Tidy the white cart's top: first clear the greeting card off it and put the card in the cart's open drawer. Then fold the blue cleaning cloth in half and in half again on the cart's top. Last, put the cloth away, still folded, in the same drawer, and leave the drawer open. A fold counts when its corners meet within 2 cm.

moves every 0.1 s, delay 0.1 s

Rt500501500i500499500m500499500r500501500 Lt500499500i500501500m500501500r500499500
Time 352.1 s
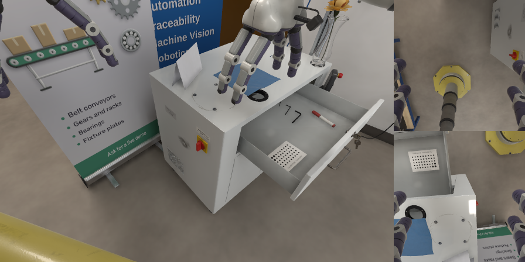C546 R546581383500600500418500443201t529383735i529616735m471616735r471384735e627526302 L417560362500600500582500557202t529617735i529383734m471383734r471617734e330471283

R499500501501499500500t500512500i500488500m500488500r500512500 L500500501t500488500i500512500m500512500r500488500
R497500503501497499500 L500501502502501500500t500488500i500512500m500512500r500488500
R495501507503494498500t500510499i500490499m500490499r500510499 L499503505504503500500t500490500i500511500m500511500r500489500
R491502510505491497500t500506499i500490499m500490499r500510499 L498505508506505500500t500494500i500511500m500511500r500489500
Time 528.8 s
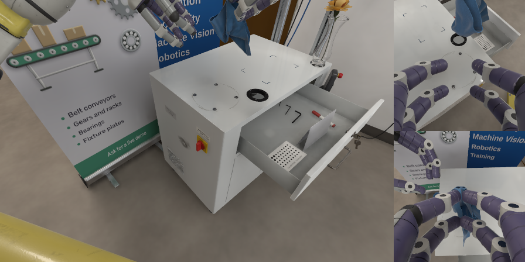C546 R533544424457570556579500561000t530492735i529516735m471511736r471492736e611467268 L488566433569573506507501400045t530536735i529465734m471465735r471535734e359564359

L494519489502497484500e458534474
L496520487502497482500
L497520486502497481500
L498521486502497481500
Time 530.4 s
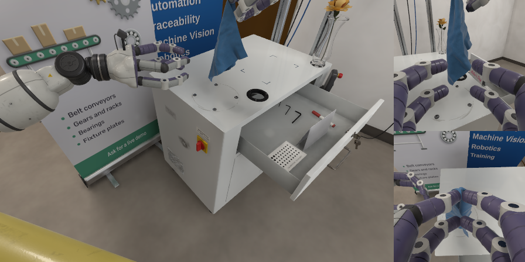C546 R533544424457571556579500561000t530492735i529516735m471511736r471492736e611467268 L485588418596509525525500403045t530536735i529465734m471465735r471535734e319607320

hold
hold
hold
hold
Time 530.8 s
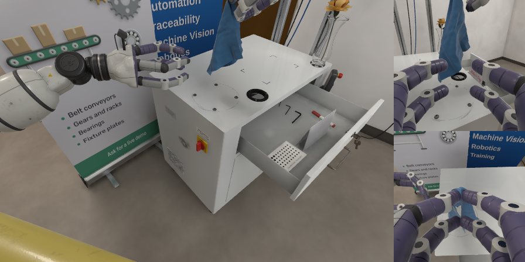C546 R533544424457571556579500561000t530492735i529516735m471511736r471492736e611467268 L485588418596509525525500403045t530536735i529465734m471465735r471535734e319607320

hold
hold
hold
hold
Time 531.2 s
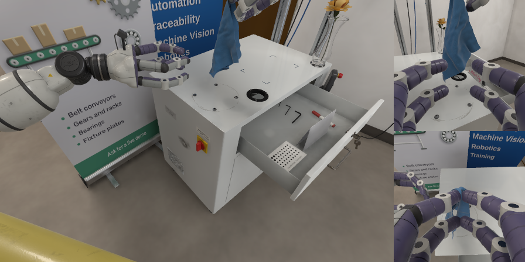C546 R533544424457571556579500561000t530492735i529516735m471511736r471492736e611467268 L485588418596509525525500403045t530536735i529465734m471465735r471535734e319607320

hold
hold
hold
hold
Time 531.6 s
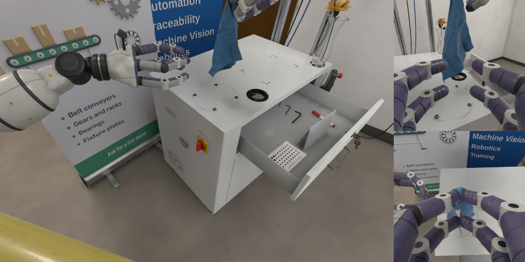C546 R533544424457571556579500561000t530492735i529516735m471511736r471492736e611467268 L485588418596509525525500403045t530536735i529465734m471465735r471535734e319607320

hold
hold
hold
hold
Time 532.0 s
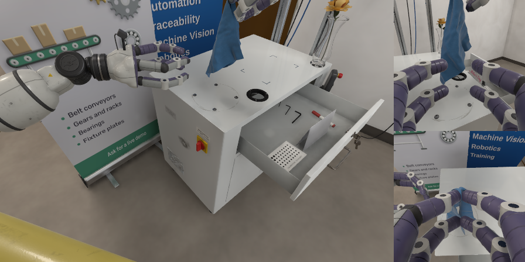C546 R533544424457571556579500561000t530492735i529516735m471511736r471492736e611467268 L485588418596509525525500403045t530536735i529465734m471465735r471535734e319607320

hold
hold
hold
hold
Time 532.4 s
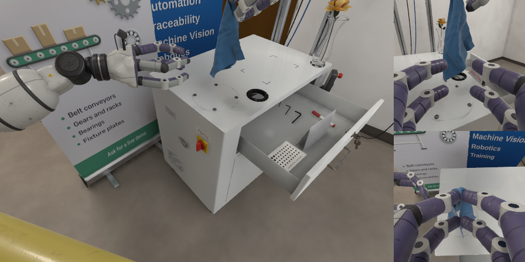C546 R533544424457571556579500561000t530492735i529516735m471511736r471492736e611467268 L485588418596509525525500403045t530536735i529465734m471465735r471535734e319607320

hold
hold
hold
hold
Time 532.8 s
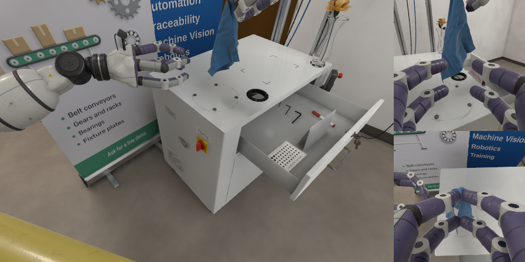C546 R533544424457571556579500561000t530492735i529516735m471511736r471492736e611467268 L485588418596509525525500403045t530536735i529465734m471465735r471535734e319607320

hold
hold
hold
hold
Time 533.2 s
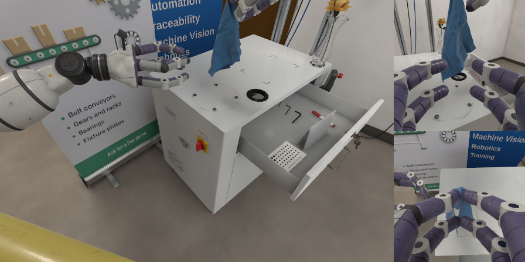C546 R533544424457571556579500561000t530492735i529516735m471511736r471492736e611467268 L485588418596509525525500403045t530536735i529465734m471465735r471535734e319607320

hold
hold
hold
hold
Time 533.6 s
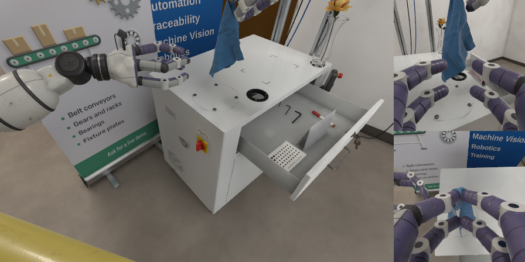C546 R533544424457571556579500561000t530492735i529516735m471511736r471492736e611467268 L485588418596509525525500403045t530536735i529465734m471465735r471535734e319607320

hold
hold
hold
hold
